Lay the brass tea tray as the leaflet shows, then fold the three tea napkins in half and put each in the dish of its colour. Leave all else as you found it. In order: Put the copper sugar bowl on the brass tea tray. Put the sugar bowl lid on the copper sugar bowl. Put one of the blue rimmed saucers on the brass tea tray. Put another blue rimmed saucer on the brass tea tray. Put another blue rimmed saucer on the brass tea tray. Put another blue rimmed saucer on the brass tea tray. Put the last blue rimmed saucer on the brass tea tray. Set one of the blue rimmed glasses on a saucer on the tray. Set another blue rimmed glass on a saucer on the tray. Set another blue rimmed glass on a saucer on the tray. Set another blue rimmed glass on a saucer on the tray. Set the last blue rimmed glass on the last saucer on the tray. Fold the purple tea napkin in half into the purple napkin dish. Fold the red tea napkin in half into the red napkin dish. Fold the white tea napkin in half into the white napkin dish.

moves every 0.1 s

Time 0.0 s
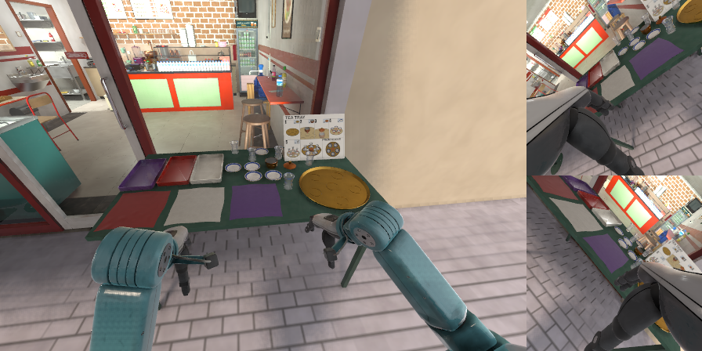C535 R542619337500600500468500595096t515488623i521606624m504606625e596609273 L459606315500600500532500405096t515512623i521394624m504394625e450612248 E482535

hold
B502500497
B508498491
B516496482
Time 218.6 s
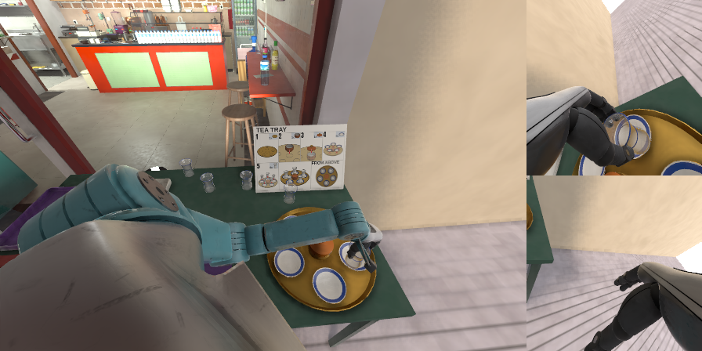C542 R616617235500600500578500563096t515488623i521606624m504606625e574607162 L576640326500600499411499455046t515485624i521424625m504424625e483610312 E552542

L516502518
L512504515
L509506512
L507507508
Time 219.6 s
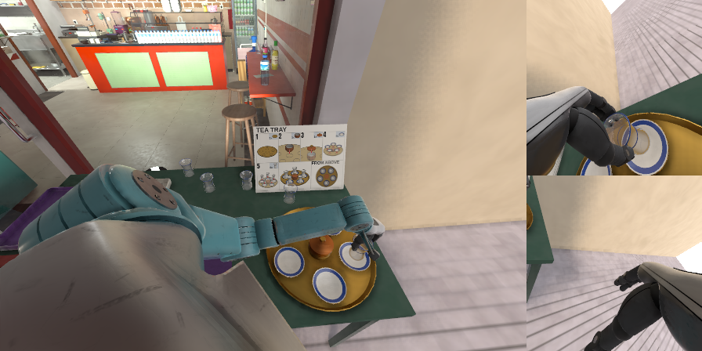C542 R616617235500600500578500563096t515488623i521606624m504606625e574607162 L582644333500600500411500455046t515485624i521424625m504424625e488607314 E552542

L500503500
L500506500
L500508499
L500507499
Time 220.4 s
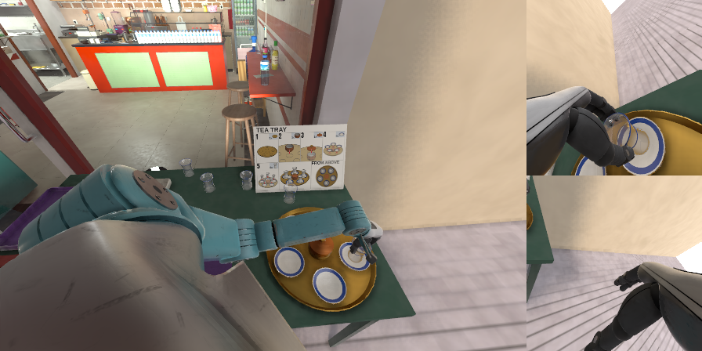C542 R616617235500600500578500563096t515488623i521606624m504606625e574607162 L582648333500600500411500455045t515485624i521424625m504425625e488608314 E552542

hold
L499502500
L499504500t500493499i500505499m500503499
Lt500498500i500502500m500501500
Lt500501500i500499500m500499500
Lt500501500i500498500m500498500
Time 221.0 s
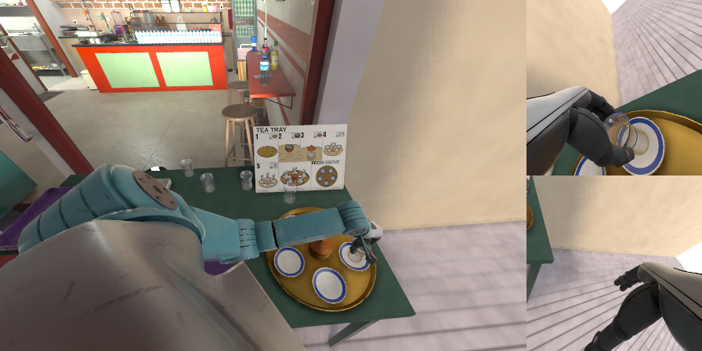C542 R616617235500600500578500563096t515488623i521606624m504606625e574607162 L582648333500600500411500455046t515485624i521424625m504424625e488608313 E552542

Lt500502500i500498500m500498500
Lt500503500i500497500m500497500
Li500497500m500497500
hold
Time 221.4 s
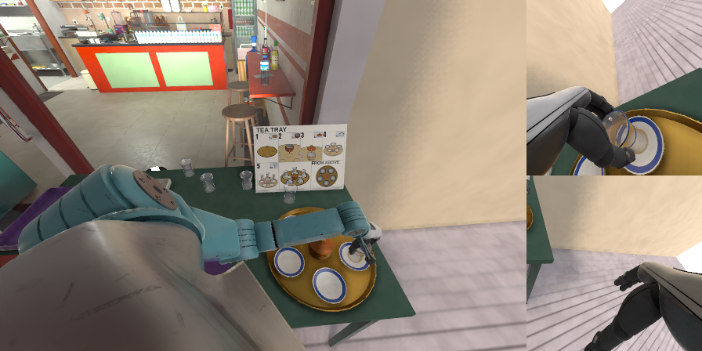C542 R616617235500600500578500563096t515488623i521606624m504606625e574607162 L581649333500600500411500455052t515488624i521420625m504421625e488608313 E552542

hold
Li500499500m500498500
Lt500502500i500497500m500496500
Lt500507500i500492500m500492500
Lt500506500m500493500
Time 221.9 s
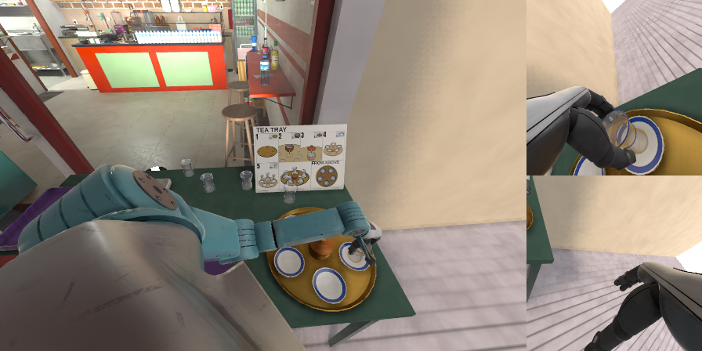C542 R616617235500600500578500563096t515488623i521606624m504606625e574607162 L581649333500600500411500455059t515490624i521416625m504416625e488608313 E552542

hold
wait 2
Lt500502500i500498500m500497500
Lt500506500i500495500m500494500
hold
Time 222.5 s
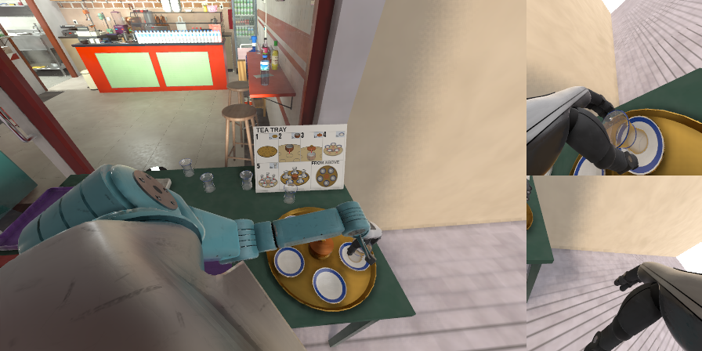C542 R616617235500600500578500563096t515488623i521606624m504606625e574607162 L582649333500600500411500455072t515496625i521410625m504409625e488608313 E552542

hold
hold
hold
L500493500t500501500i500498500m500499500
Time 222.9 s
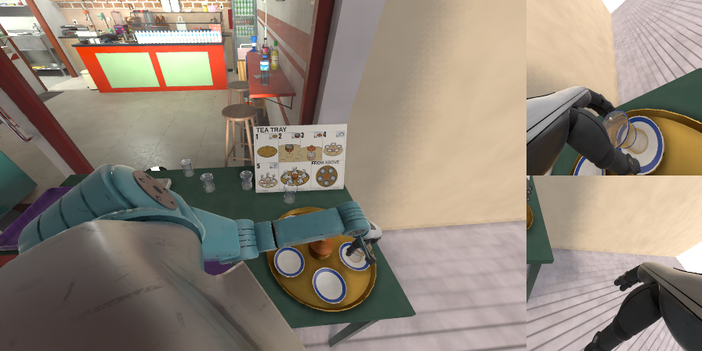C542 R616617235500600500578500563096t515488623i521606624m504606625e574607162 L581649333500600500411500455079t515500624i521407625m504406625e488608313 E552542

L500486500t500503500i500497500m500497500
L500479501i500497500
L499476502i500498500
L495474509500499500500t500502500i500498500m500498500
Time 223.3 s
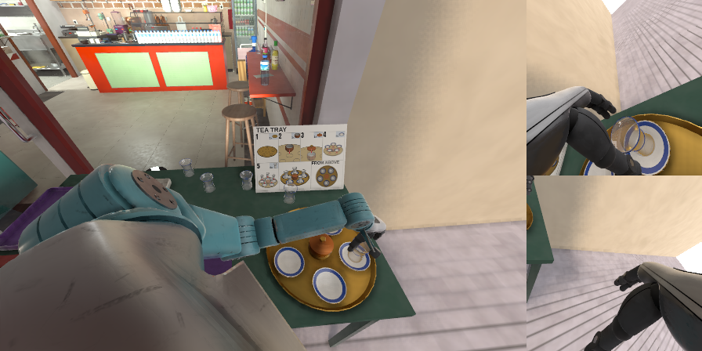C542 R616617235500600500578500563096t515488623i521606624m504606625e574607162 L581640333500600500411500455085t515503624i521403625m504403625e489607315 E552542

L489476517i500498500m500498500
L482484527500498501500
L477492534500497501500
L475496538500497500500
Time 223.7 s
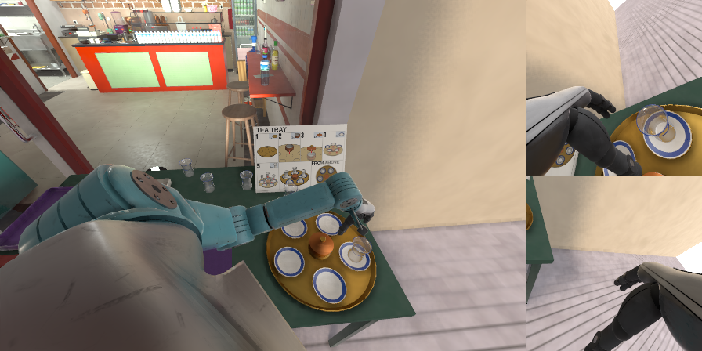C542 R616617235500600500578500563096t515488623i521606624m504606625e574607162 L573634345500600500412500452088t515505624i521402625m504402625e484605321 E552542

L474497539500497500500
L474496539500497500500
L475496539500497500500
L474498538500497500500
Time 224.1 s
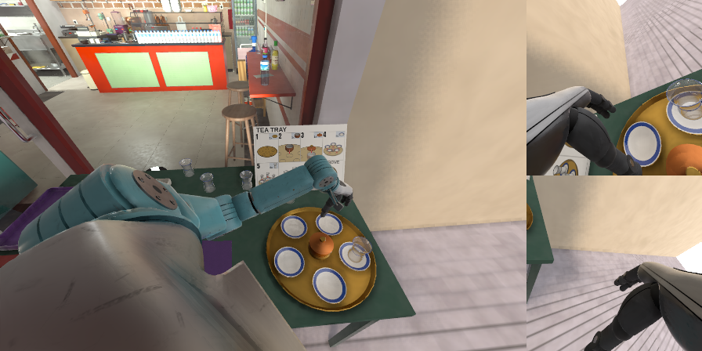C542 R616617235500600500578500563096t515488623i521606624m504606625e574607162 L562632361500600500414500448088t515505624i521402625m504402625e476602327 E552542

L473500537500497500500
L471502537500497500500
L470504536500497500500
L470505536500497500500
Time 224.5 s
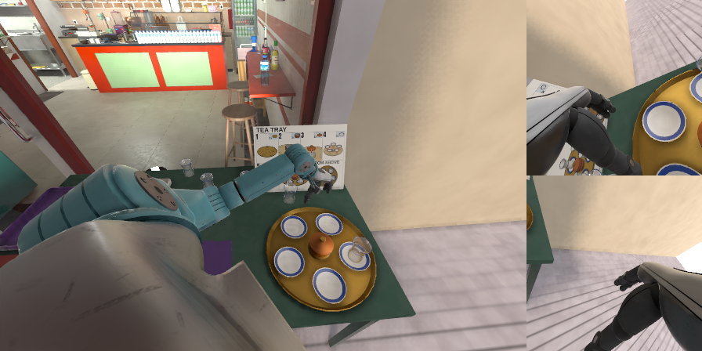C542 R616617235500600500578500563096t515488623i521606624m504606625e574607162 L550633376500600499417500445088t515505624i521402625m504402625e467599331 E552542

L471505536
L471503535501497500500
L472503533501497500500
L474504530500498500500
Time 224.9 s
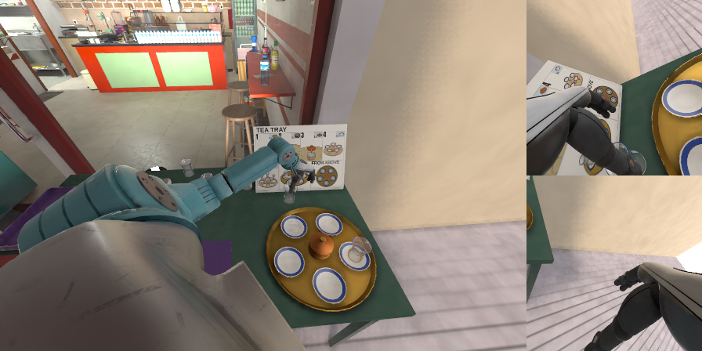C542 R616617235500600500578500563096t515488623i521606624m504606625e574607162 L538635390500600500419500442088t515505624i521402625m504402625e461596334 E552542

L477505527500498501500
L482506522
L486509516500498500500
L492511510
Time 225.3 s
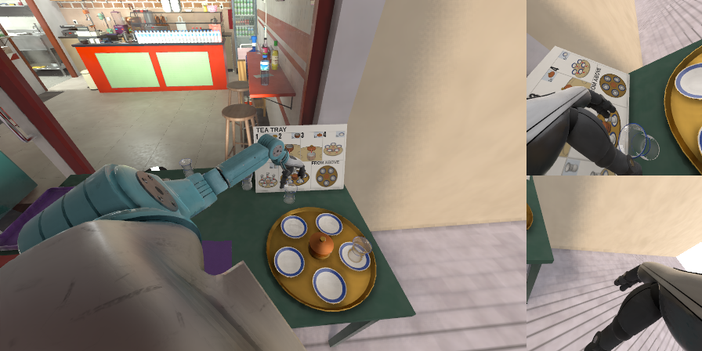C542 R616617235500600500578500563096t515488623i521606624m504606625e574607162 L531638398500600499420500440088t515505624i521402625m504402625e459593336 E552542

L496512504
L499508500
hold
hold
hold
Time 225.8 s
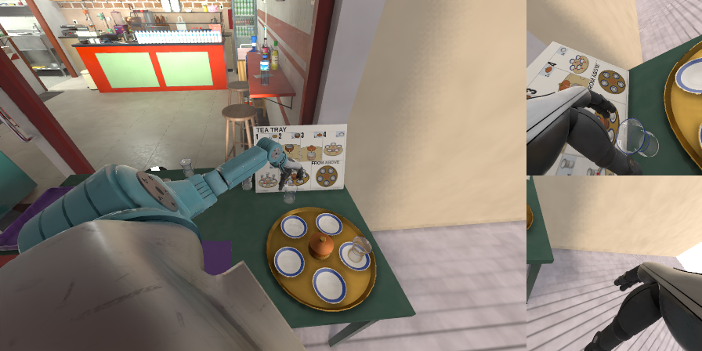C542 R616617235500600500578500563096t515488623i521606624m504606625e574607162 L530641399500600500420500440088t515505624i521402625m504402625e459594336 E552542

L501505500t500498500i500502500m500501500
L501510499t500494501i500505501m500502500
L501513499t500496500i500504500m500504500
L501514499t500497500i500503500m500502500
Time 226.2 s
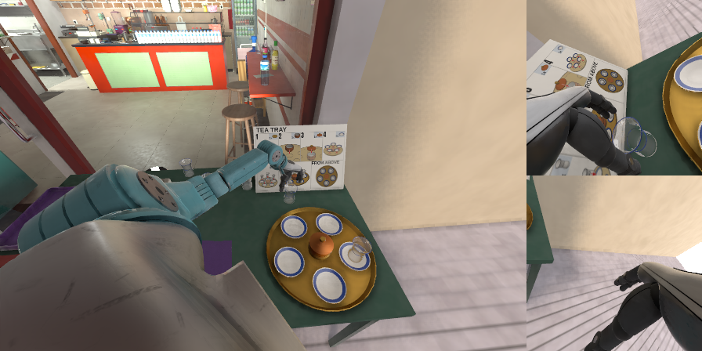C542 R616617235500600500578500563096t515488623i521606624m504606625e574607162 L531644398500600500420500440081t515501625i521405626m504404625e459595335 E552542

L502513499t500501499i500500499m500502500
L501512499t500499500
L501510500t500497500i500503500m500503500
L501508500t500498500
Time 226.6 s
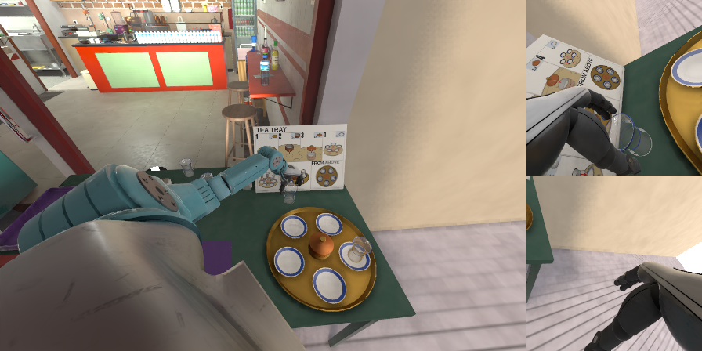C542 R616617235500600500578500563096t515488623i521606624m504606625e574607162 L531649398500600499420500440079t515500625i521406625m504406625e461596334 E552542

L501505500t500498500m500501500
Lt500494500i500505500m500502500
Lt500499500i500501500m500501500
Lt500495500i500503500m500503500
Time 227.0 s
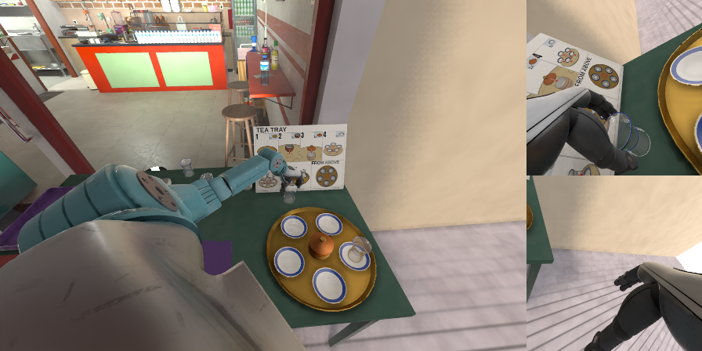C542 R616617235500600500578500563096t515488623i521606624m504606625e574607162 L531650398500600500420500440069t515495625i521411625m504409625e462596334 E552542

Lt500502500i500498500m500501500
Lt500496500i500505500m500505500
Lt500496500i500505500m500505500
Lt500496500m500505500
Lt500496500i500505500m500505500
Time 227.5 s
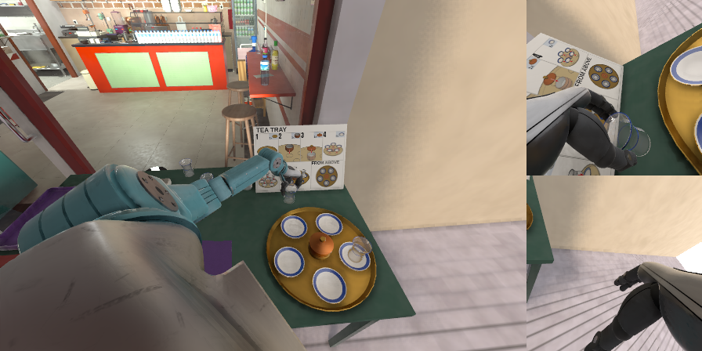C542 R616617235500600500578500563096t515488623i521606624m504606625e574607162 L531650398500600500420500440061t515491625i521416625m504414625e462596334 E552542

Lt500497500i500505500m500505500
Lt500496500i500505500m500505500
Lt500496500i500505500m500505500
Lt500496500i500505500m500505500
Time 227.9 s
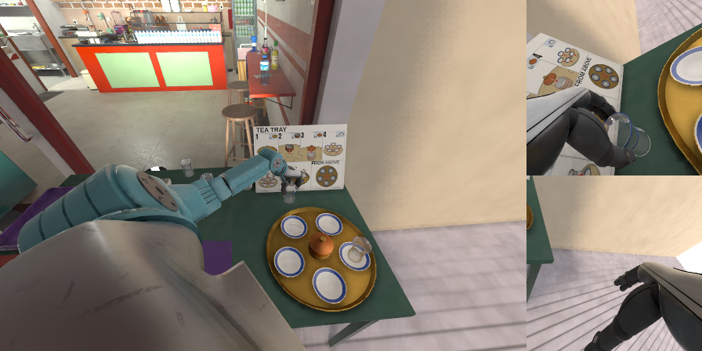C542 R616617235500600500578500563096t515488623i521606624m504606625e574607162 L531650398500600500420500440051t515487625i521422625m504420625e461596334 E552542

Lt500496500i500505500m500505500
Lt500501500i500499500m500505500
Li500499500m500505500
Lm500505500
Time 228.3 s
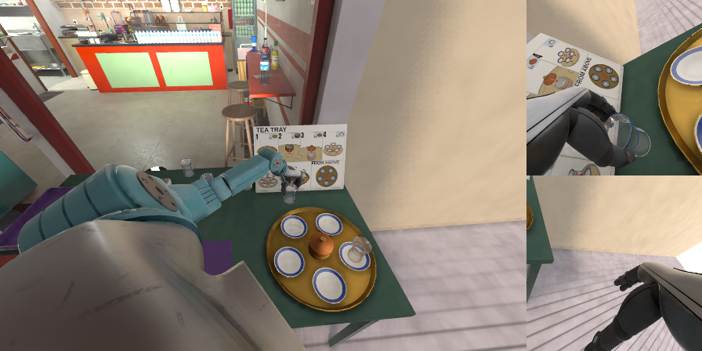C542 R616617235500600500578500563096t515488623i521606624m504606625e574607162 L531650398500600500420500440049t515488625i521422625m504425625e461596334 E552542

Lt500498500i500502500m499500500
Lt500493499i500504499m500500499
Lt500488499i500507499m500501499
Lt500490499m500503499
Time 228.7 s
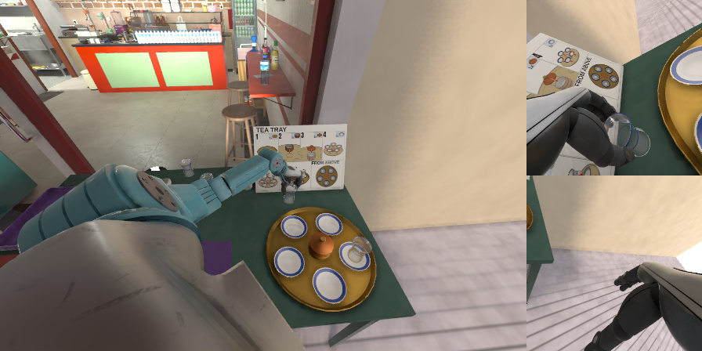C542 R616617235500600500578500563096t515488623i521606624m504606625e574607162 L531650398500600500420500440046t515485624i521424625m504425625e461596334 E552542

Li499507499m500505499
L500498500t501491499
L500495500
L500491500
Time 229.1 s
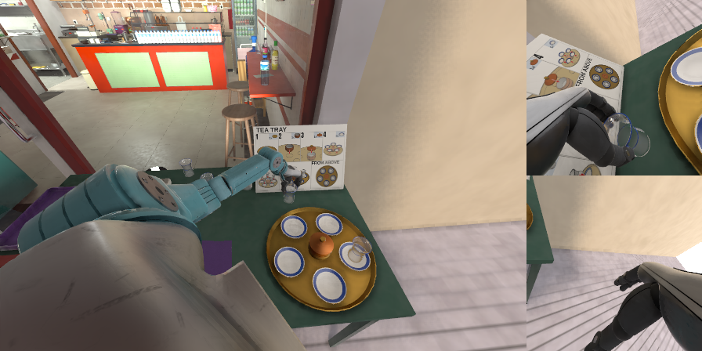C542 R616617235500600500578500563096t515488623i521606624m504606625e574607162 L531649398500600500420500440045t515485624i521424625m504426625e461596334 E552542

L500487499
L501483498
L506482495
L512484491
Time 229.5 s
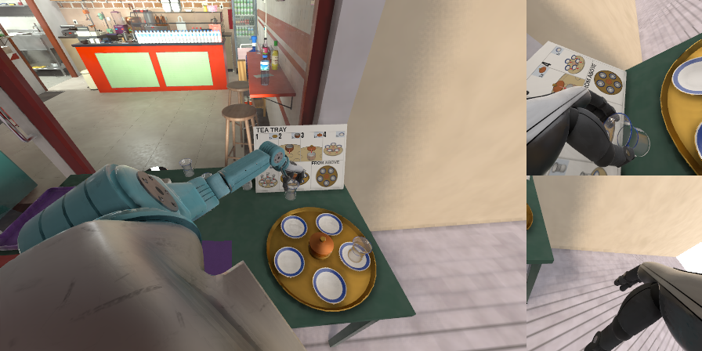C542 R616617235500600500578500563096t515488623i521606624m504606625e574607162 L533643397500600500420500440045t516485624i521424625m504426625e460595335 E552542

L518489485
L522493480
L526495477
L528496475t499491499
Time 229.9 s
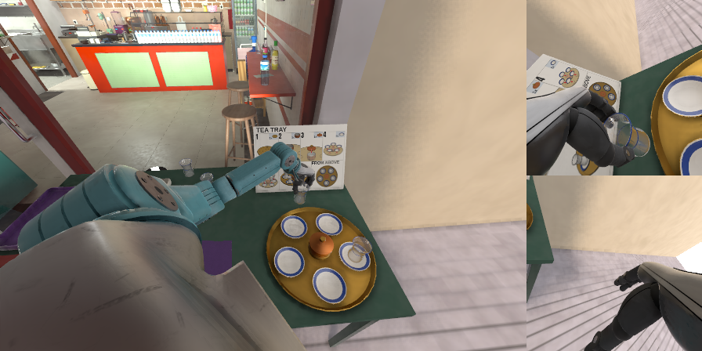C542 R616617235500600500578500563096t515488623i521606624m504606625e574607162 L542640389500600500420500440045t516485624i521424625m504426625e464597333 E552542

L530497473
L531498472
L530499472
L528499474
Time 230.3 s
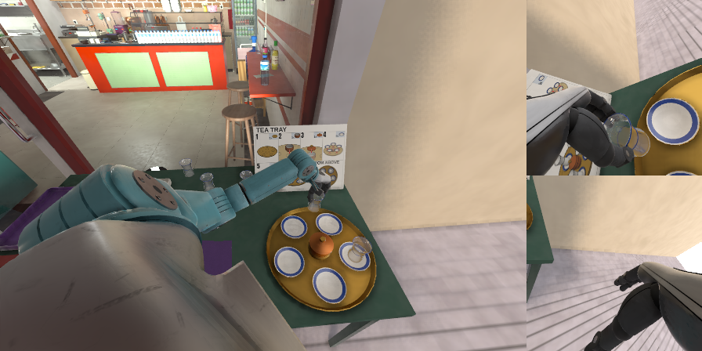C542 R616617235500600500578500563096t515488623i521606624m504606625e574607162 L555639377500600500420500440045t515486624i521425625m504426625e471600330 E552542

L526501476
L524501478
L521502480
L517503483
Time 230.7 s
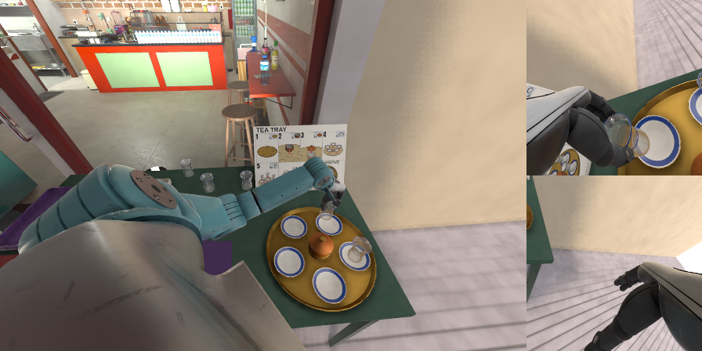C542 R616617235500600500578500563096t515488623i521606624m504606625e574607162 L565640369500600500420500440045t515486624i521425625m504426625e479602327 E552542

L513506487
L510508491
L506509495
L502509498
